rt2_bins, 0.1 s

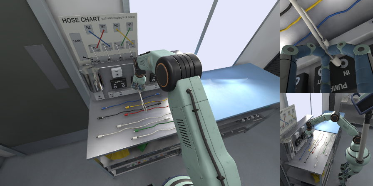R 646 38 136, 20 0 -98, 85 50 17, 5, tips 0 -11 132, 12 5 133, -7 1 133. Base. Head -15 45. Camera 50 189 696, 68 -18 -71, -26 -97 0

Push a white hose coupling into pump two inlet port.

0 129 128 128 128 128 128 255 128 128 128 128 128 128 128 128 128 128 128 128 128 128
